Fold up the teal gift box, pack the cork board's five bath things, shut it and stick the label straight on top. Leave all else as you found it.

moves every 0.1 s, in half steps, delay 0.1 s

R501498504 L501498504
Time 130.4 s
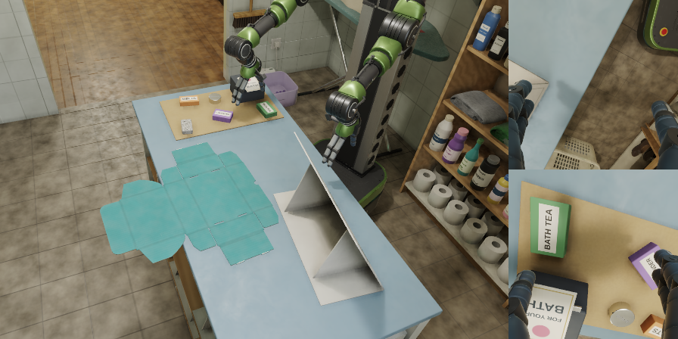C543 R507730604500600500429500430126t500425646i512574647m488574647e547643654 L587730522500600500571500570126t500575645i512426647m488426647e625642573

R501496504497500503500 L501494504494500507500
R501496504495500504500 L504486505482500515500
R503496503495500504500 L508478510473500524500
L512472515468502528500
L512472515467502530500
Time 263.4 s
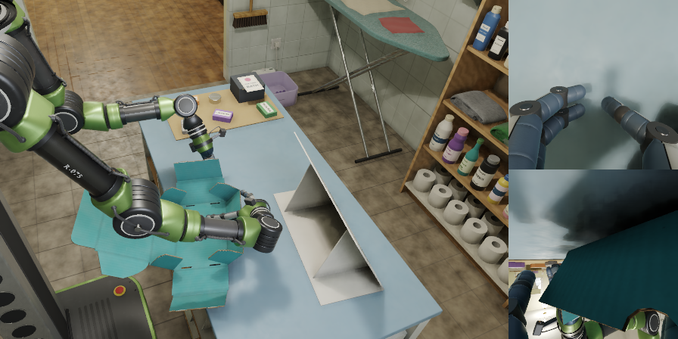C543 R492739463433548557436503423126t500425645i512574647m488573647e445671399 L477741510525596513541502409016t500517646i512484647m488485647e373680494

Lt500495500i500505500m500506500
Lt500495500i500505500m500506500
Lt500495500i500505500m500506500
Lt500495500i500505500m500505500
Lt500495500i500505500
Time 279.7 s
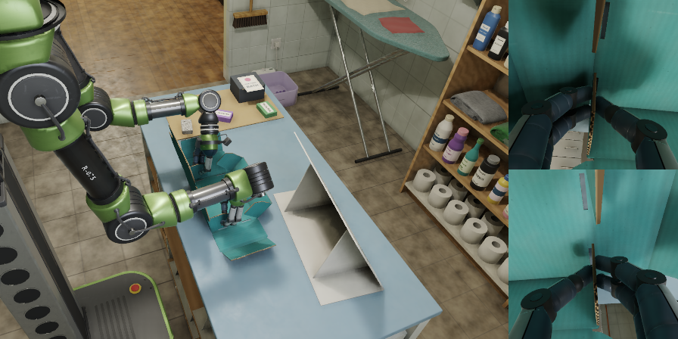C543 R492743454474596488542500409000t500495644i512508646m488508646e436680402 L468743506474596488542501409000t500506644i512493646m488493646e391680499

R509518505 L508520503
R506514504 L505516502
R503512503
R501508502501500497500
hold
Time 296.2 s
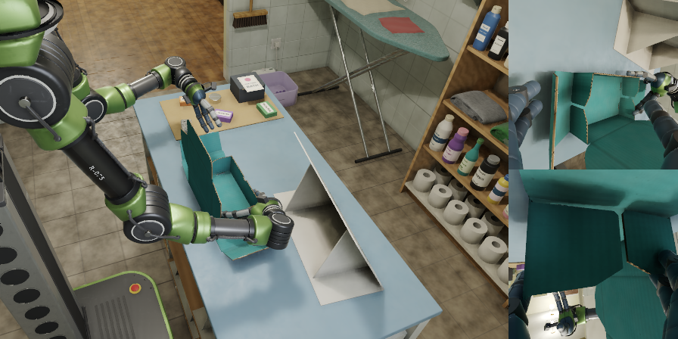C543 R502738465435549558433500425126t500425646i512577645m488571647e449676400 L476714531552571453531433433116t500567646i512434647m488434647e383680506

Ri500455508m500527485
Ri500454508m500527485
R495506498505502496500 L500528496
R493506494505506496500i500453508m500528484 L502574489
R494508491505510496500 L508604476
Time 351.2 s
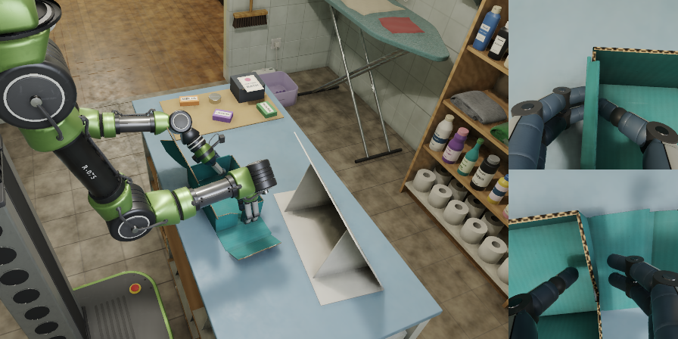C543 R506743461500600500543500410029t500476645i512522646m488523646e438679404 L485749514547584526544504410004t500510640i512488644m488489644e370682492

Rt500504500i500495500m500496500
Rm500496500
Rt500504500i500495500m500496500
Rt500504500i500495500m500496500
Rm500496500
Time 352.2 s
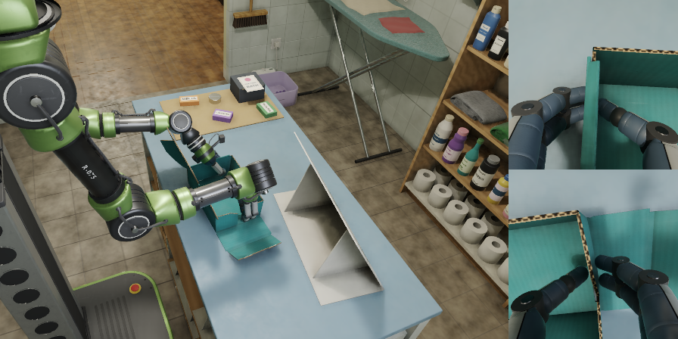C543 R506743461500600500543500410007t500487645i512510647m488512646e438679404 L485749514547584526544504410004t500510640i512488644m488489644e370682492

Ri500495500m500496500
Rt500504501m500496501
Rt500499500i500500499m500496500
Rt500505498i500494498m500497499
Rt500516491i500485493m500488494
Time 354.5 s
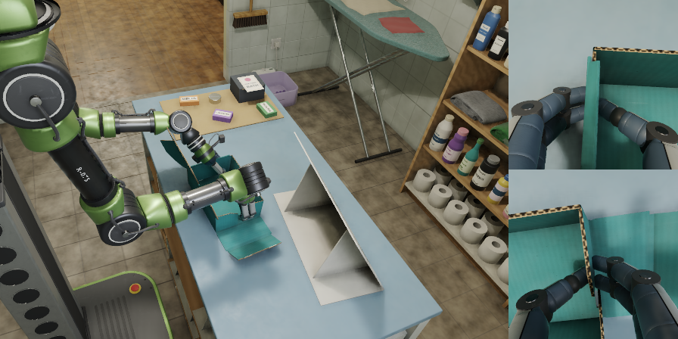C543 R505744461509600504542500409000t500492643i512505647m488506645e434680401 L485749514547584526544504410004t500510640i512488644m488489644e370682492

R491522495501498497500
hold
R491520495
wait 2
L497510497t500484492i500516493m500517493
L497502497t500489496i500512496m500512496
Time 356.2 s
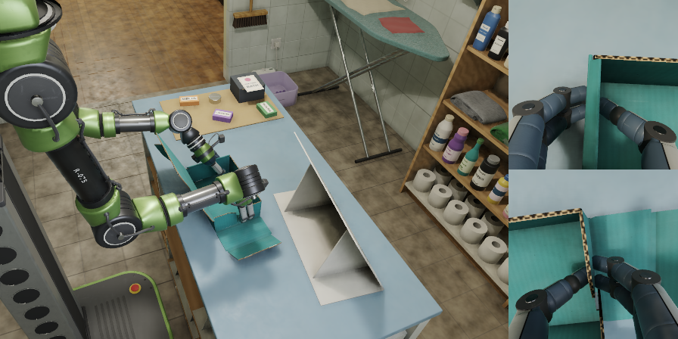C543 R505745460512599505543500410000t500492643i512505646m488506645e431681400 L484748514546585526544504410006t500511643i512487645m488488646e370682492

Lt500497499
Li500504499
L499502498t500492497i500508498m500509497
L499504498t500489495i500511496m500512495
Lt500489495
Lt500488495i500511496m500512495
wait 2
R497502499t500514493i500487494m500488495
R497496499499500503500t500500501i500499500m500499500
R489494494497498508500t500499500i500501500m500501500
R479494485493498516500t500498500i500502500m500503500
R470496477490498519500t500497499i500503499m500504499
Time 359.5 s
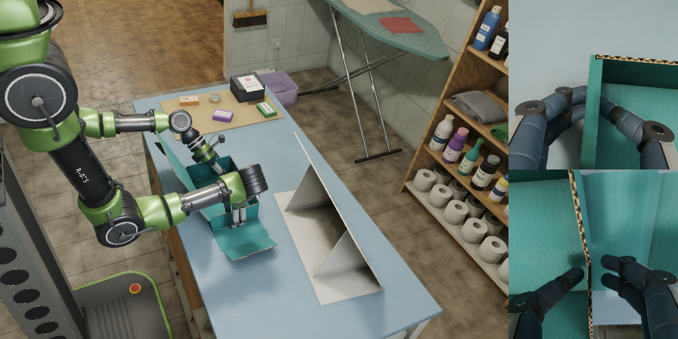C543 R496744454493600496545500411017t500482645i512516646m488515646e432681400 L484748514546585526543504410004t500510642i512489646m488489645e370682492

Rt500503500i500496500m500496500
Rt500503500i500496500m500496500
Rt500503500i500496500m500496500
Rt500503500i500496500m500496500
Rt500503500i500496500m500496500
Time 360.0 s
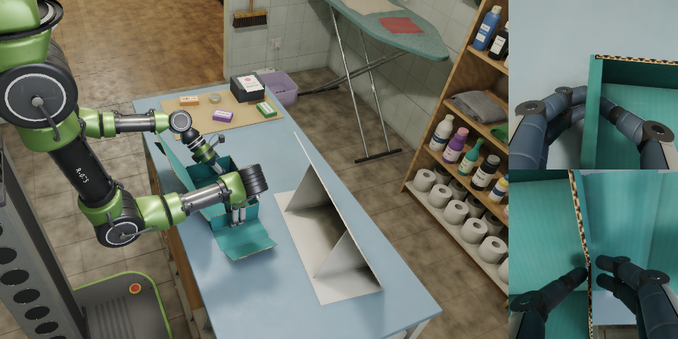C543 R496744454493600496545500411007t500486645i512510646m488509646e432681400 L484748514546585526543504410004t500510642i512489646m488489645e370682492

Rt500503500i500496500m500496500
Rt500503500i500496500m500496500
Rt500504500i500496500
Rt500504498i500496498m500497498
Rt500516492i500488494m500488494
Rt500525484i500479488m500480488
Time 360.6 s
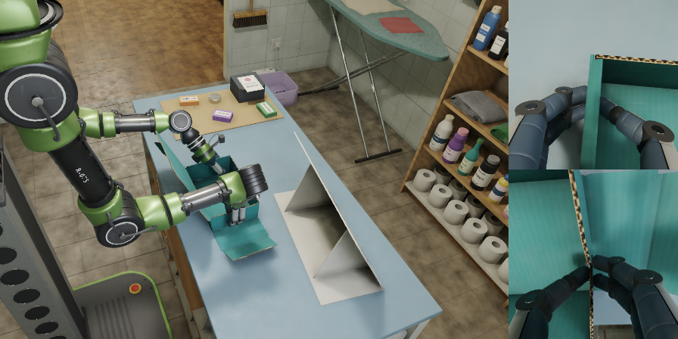C543 R496744454493600496545500411000t500489645i512506647m488505646e432681400 L484748514546585526543504410004t500510642i512489646m488489645e370682492

Rt500527482i500477487m500478487
Rt500527483
Rt500526484
Ri500477487
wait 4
R497498499
hold
hold
hold
R499502503498500505500
R500506504497500508500
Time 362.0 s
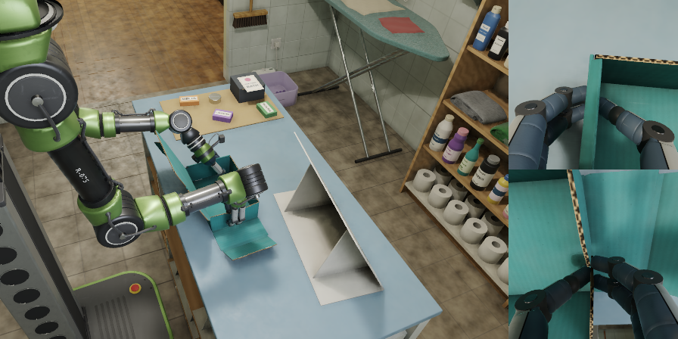C543 R495744454493600496545500411000t500491643i512506646m488504645e432681400 L484748514546585526544504410004t500510642i512489646m488489645e370682492

R503508507495500510500 Lt500487493i500509497m500512496
R505508507495500510500
R507512506495500509500
R508516503497500508500
R506516504496500506500
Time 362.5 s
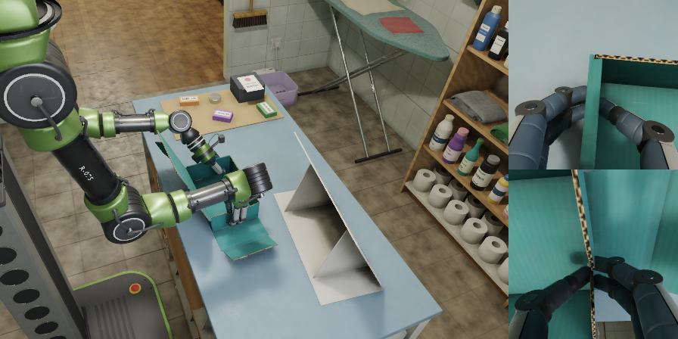C543 R496745455487599493546500411000t500491643i512505645m488504645e436679403 L484748514546585526544504410004t500509642i512488646m488489646e370682492

R505516502498500505500
hold
hold
hold
hold
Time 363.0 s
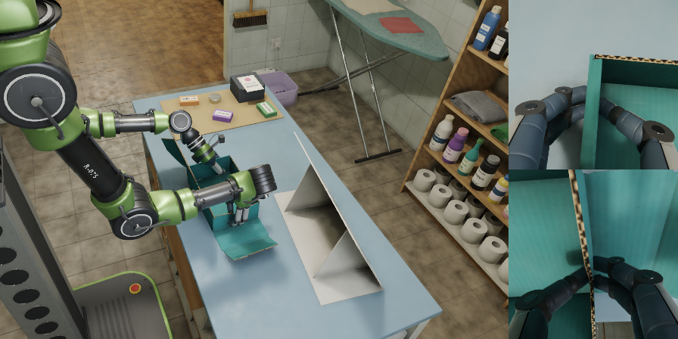C543 R497746456483598491546500411000t500491643i512505645m488504645e440679404 L484748514546585526544504410004t500509642i512488646m488489646e370682492

L500504500492496514500t500483490i500514494m500516493
L504506500485494527500t500482489m500517492
L507508502480494542500t500481489i500515493m500518492
L507510502478494547500i500515494
L505512502480496549500
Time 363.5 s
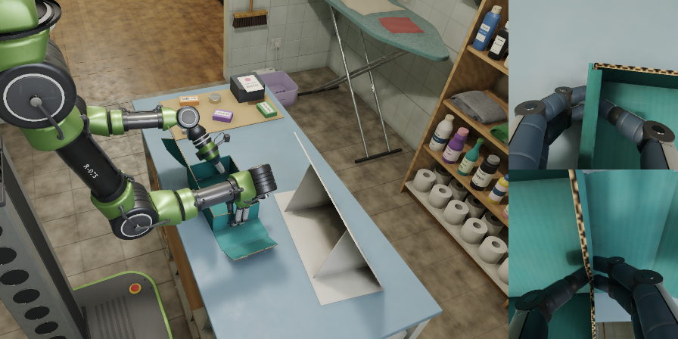C543 R497746456483598491546500411000t500491643i512505645m488504645e440679404 L485749514529594520546504411003t500508641i512488645m488488646e379682495

L503516503483496545500
L503520503486498536500t500483491m500520491
L501524502490498523500
L499530503492500514500t500486494i500518493m500520491
L499534503
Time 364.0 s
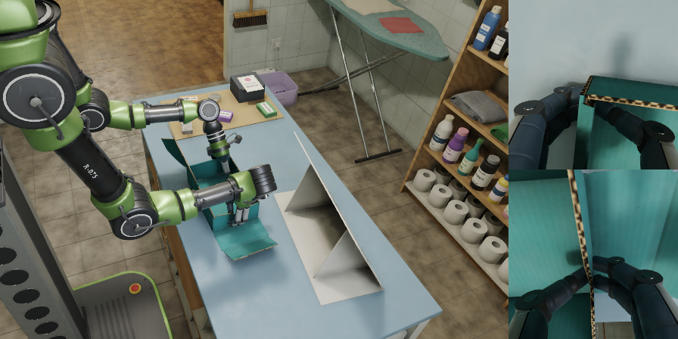C543 R497746456483598491546500411000t500491643i512505645m488504645e440678404 L485750514508599512546507411002t500507640i512488646m488487646e391680498

L497536503
L496534501
L496534501
hold
hold
L496520501503500490500
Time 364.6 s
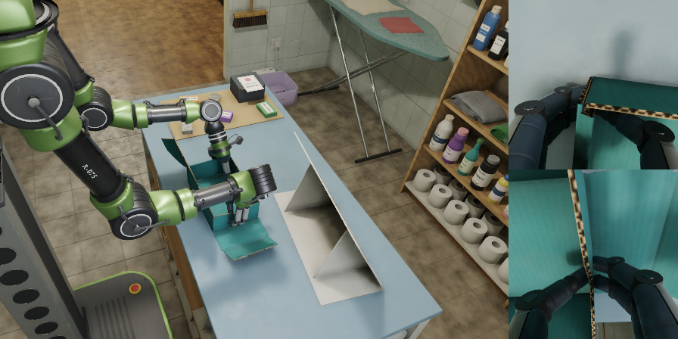C543 R497746456484598491546500411000t500491643i512505645m488504645e440678404 L485751514506599511545508411003t500507640i512488645m488488645e393679499

L496508501508500477500
L494502500515502462500
L493500498523504450500
L492500497529504442500
L491502495530504439500t500483491m500518493
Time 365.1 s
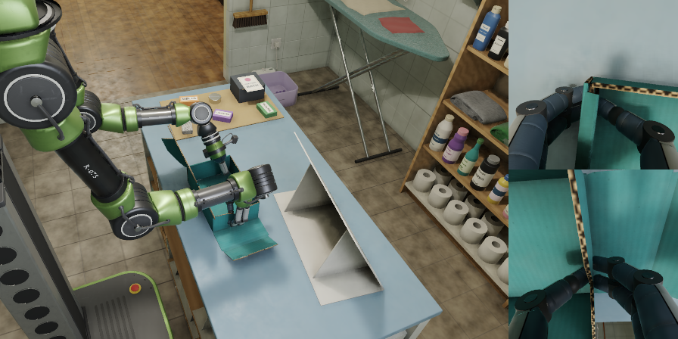C543 R497746456483598491546500411000t500491643i512505645m488504645e440679404 L485750514522596518546506411003t500509642i512489646m488489645e383681496

L491502495529504442500
Rt500525485m500477487 L493502494528504446500
L494502496525502454500
L494502496521502462500t500484492m500513496
L495504498517502467500
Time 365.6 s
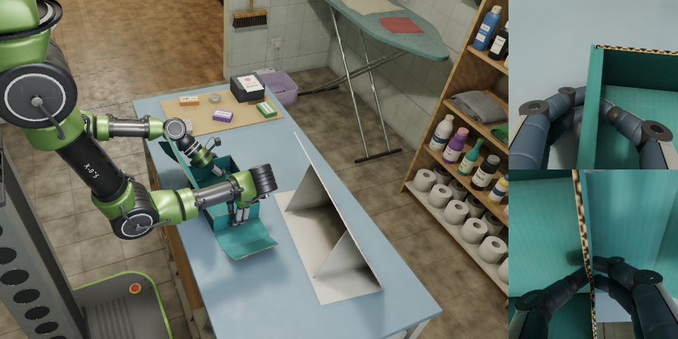C543 R497746456483598491546500411000t500492643i512505645m488505645e440679404 L485749514557575534546505411000t500507641i512491646m488492644e365682491

L496512500514504471500i500516492m500516494
L496518500t500485492i500517491m500518492
L492526501
L491536504
L491542504
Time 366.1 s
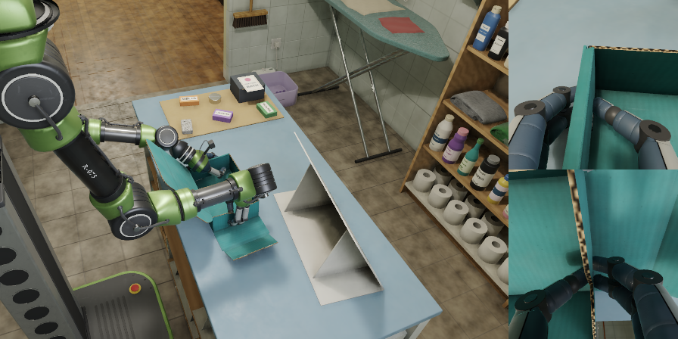C543 R497746456484598491546500411000t500491643i512505645m488504645e440678404 L485747513566563541546508412002t500505641i512485647m488486647e361682490

hold
hold
L483526505492504497500
hold
hold
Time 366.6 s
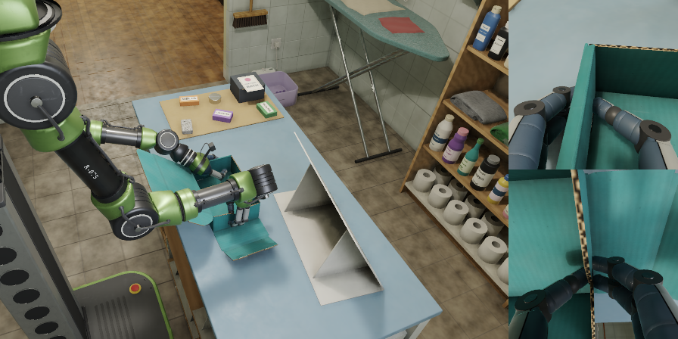C543 R497746456483598491546500411000t500491643i512505645m488504645e440679404 L486749514567561543547509412003t500506641i512486647m488486647e362682491

hold
L484528504490504495500t500488494i500519491m500520492
L483528505491504493500t500492496i500516493m500517493
L483530505490506491500t500494498i500514494m500515495
L483532505493506492500t500496499i500512495m500513496
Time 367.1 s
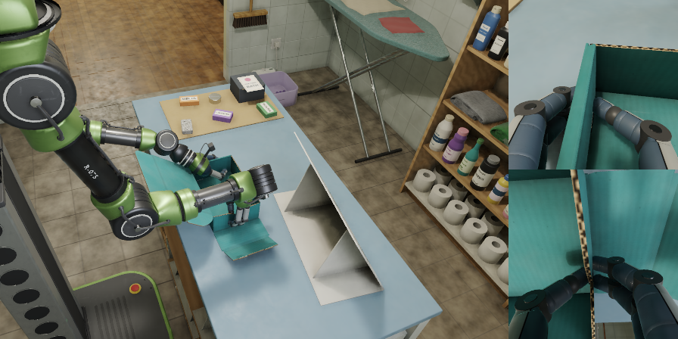C543 R497746456483598491546500411000t500491643i512505645m488504645e440679404 L486749514567560543548508413003t500506641i512486647m488486647e362682491

Lt500498500m500513496
Lt500499500i500511496m500512496
L480536508
Lt500499500i500511496m500512496
Li500510496m500511496
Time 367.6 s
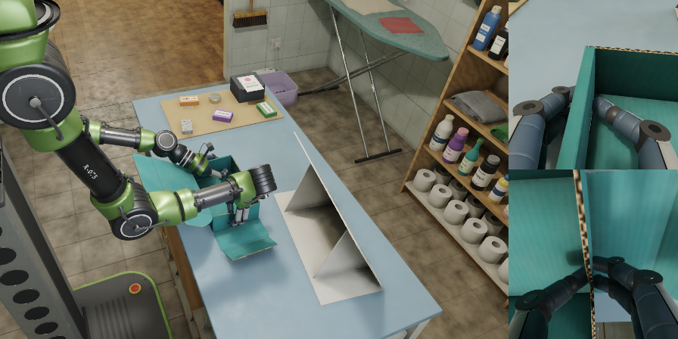C543 R497746456483598491546500411000t500491643i512505645m488504645e440679404 L487749513570558542547507412005t500506642i512484648m488485648e362682491

Lt500499500
Lt500499500
hold
Lt500500499
hold
L481530505490504502500t500493496i500516494m500517493
L488522507489504504500t500483490i500524489m500525488
L492514507482504509500t500479487i500527487m500528486
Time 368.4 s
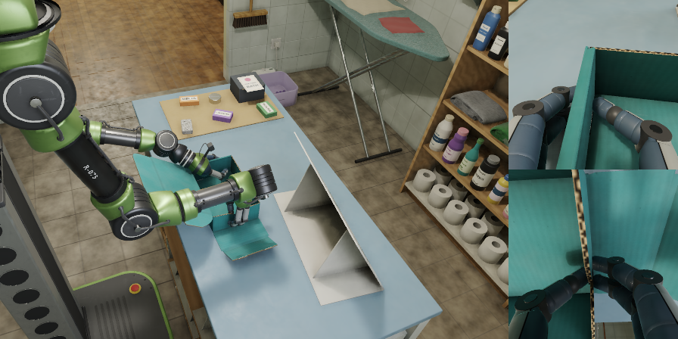C543 R497746456483598491546500411000t500491643i512505645m488504645e440679404 L487749514569559542548508412003t500506641i512485647m488486647e362682491

L493504505474504515500m500528486
L496496500464506523500t500479487m500526487
L496494500457508534500t500480488m500528486
L496492501448510544500
L500494504445510547500
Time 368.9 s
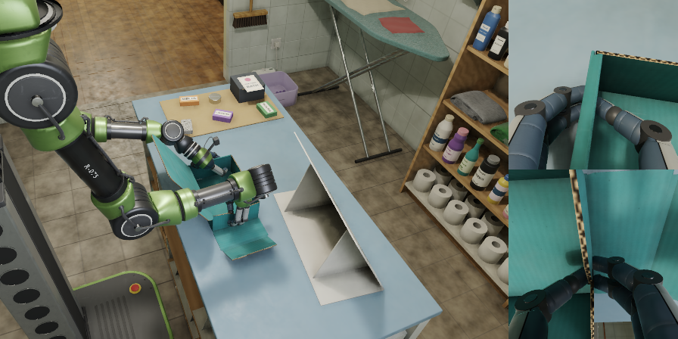C543 R497746456483598491546500411000t500491643i512505645m488504645e439679404 L487749515558575531548499412002t500507641i512488646m488486648e365682491

L502494506444510548500
L504496505444510548500t500478486i500522490
L504498505445510547500
L504498505449512546500i500520492
L503498503461510537500
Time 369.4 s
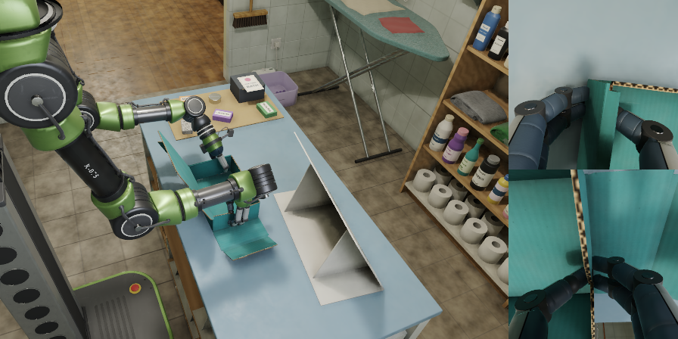C543 R497746456483598491546500411000t500491643i512505645m488504645e440679404 L487748515530595496545482413004t500509642i512489644m488487647e382681497

hold
L499500498487504511500t500475485i500519493
hold
hold
hold
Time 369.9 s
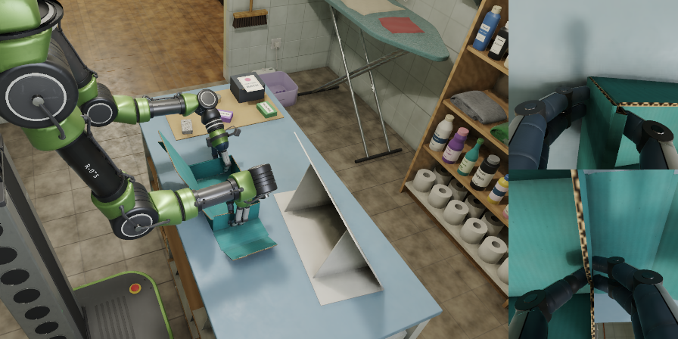C543 R497746456483598491546500411000t500491643i512505645m488504645e439679404 L487748516517597483544477413004t500509643i512490644m488487647e393679503

Rt500519490i500482490m500483491 Lt500474484i500518494
Rt500507497i500494497m500494497
Rt500499500i500501500m500501500
Rt500498500i500502500m500502500
Rt500497500i500503500m500503500
Rt500496500i500504500m500504500
Rt500485501i500516501m500517501
Rt500484501i500518501m500518501
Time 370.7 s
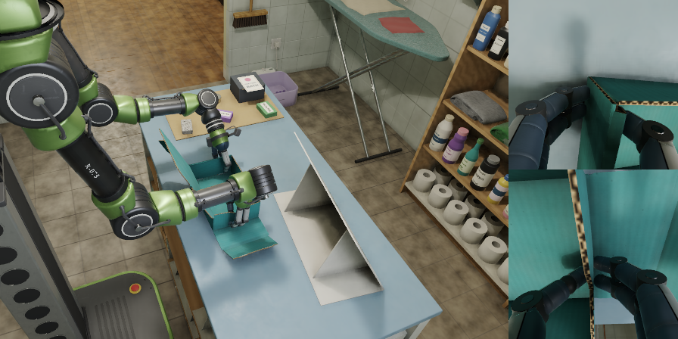C543 R497747456483598491546500411003t500488644i512508645m488508645e439679404 L487748515517597482544477413004t500509643i512489645m488488647e394679503

Rt500489501i500515501 Lt500474483i500517494m500526486
hold
Rt500499501
Ri500502500
R500494500m500501500
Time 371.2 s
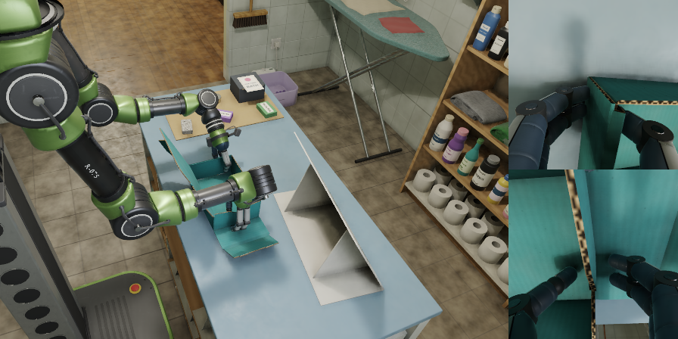C543 R497747456483598491546500411035t500473645i512525646m488525646e439679404 L487748515517597482544476413004t500510643i512489645m488488647e394679503

R503470501i500502500
R508440503i500501500
R513412506
R511396511t500504500i500496500m500496500
R485396521504502499500t500505500m500495500 L499502498
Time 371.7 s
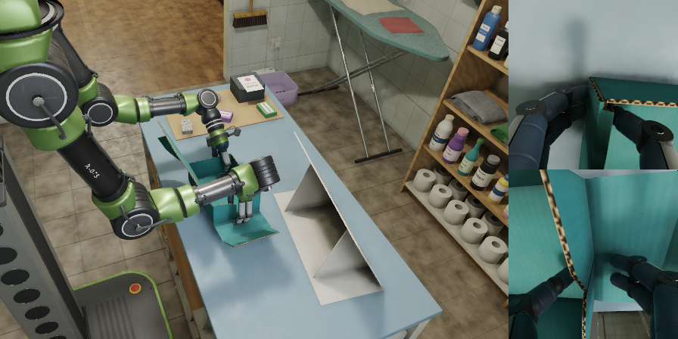C543 R498737457484598491546500411036t500473646i512526646m488526646e440679404 L487748515517597482544476413003t500508642i512489646m488488647e394679503

R453404538509502496500t500509500i500492500m500492500
R426428559516502496500t500505500i500490500
R418448577517502495500t500505500i500496500m500495500
R420470592517502495500t500505500i500495500m500495500
R423486601517502493500t500505500i500495500m500501500
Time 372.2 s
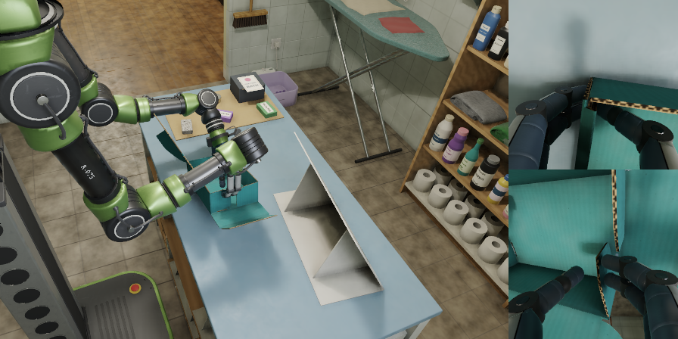C543 R488721468487599499545505411019t500482646i512517646m488518647e434680404 L487748515517597482544476413002t500507641i512488646m488487647e394679504

R428496606517502493500t500505500m500501500 Lm500528485
R428502606519504493500t500505500i500495500
R428508606519504495500t500505500i500495500
R427514604519504495500t500505500i500495500
R431528602513502495500t500505500i500495500
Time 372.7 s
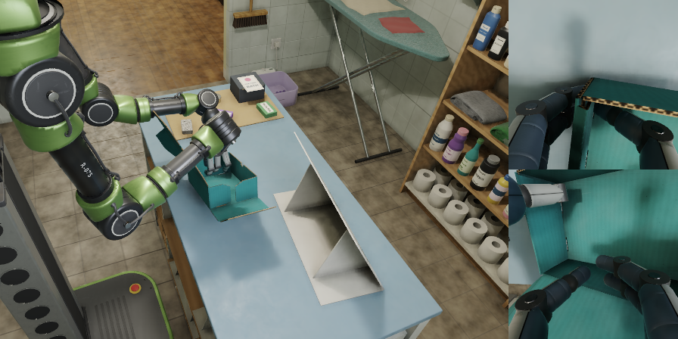C543 R473721493492599512543514411008t500490646i512510647m488519647e429680405 L487748515517597482544476414002t500507640i512488646m488487647e394679504

R436538594509500496500t500505500i500495500
R455532567t500501500i500499500m500499500
Rt500508496i500494497m500492498
Rt500518489i500486493m500483494 Lt500477486m500530483
Rt500527482i500478488m500476490
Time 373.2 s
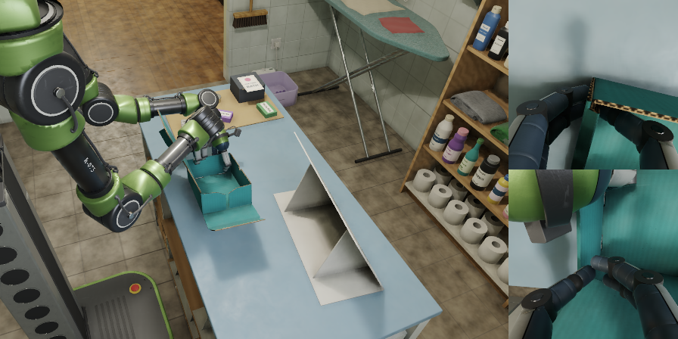C543 R464726506494599516543517411000t500496644i512505646m488515646e428680409 L487748515517597482544476413002t500507641i512489646m488486648e394678504

Rt500525483i500478488m500479490
Rt500520486m500484492
R499500498501502497500 L499500496503496503500
R497500497504502494500 L498500494511494511500
R494500496508502493500m500486493 L500502494515490518500
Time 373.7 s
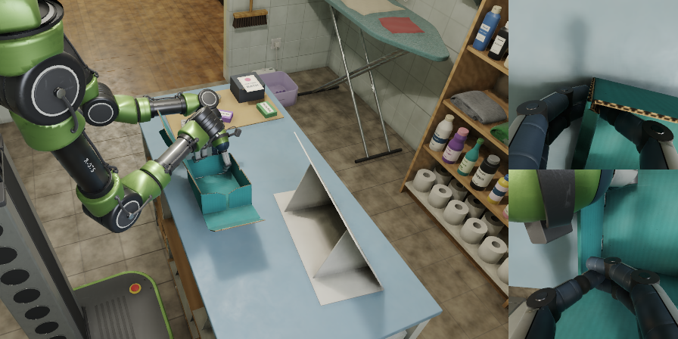C543 R465726506495599516543517411000t500504640i512501644m488506643e428680409 L487748515516597483544478413002t500507641i512489646m488486648e394678504

R493500494511502489500 L500502494520488522500
R491500495511502489500 L500502496522488524500
R492500497511502489500 L499504496524488523500t500477486i500515494
R493500498509502490500 L497506499519490521500i500512495
L496508501512492515500
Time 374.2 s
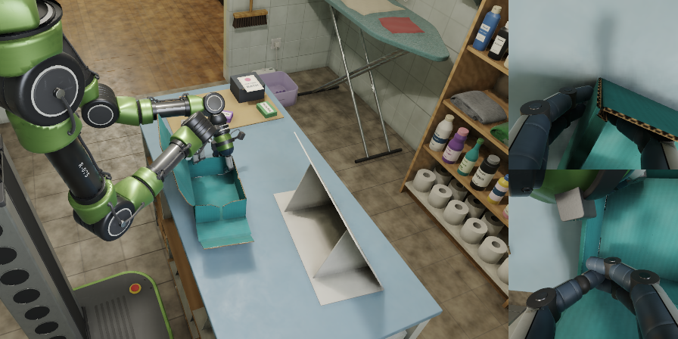C543 R464726505502597523543520412000t500504640i512501644m488506643e425681404 L487748514503600499552498414003t500509641i512492646m488485648e396678502

R496498501503500497500 L496510501
hold
R497500499 Li500516493m500532482
hold
hold
hold
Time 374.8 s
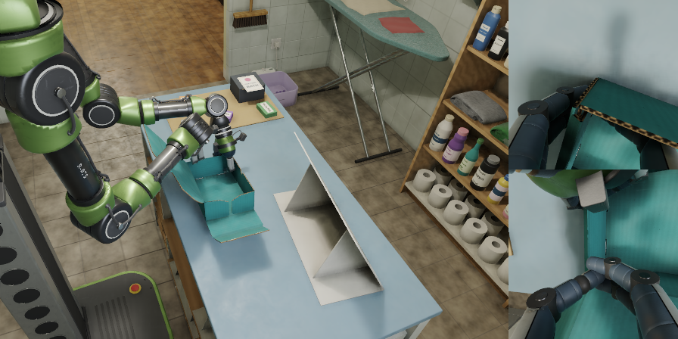C543 R463726505504597525543521412000t500504640i512501644m488506643e424681402 L487749515499600503554503416002t500506640i512490646m488485648e397678501

R492502507511502500500
R486504514521502498500 Lt500479488
R485508517521502498500
R489510515
R494518511
R496526506
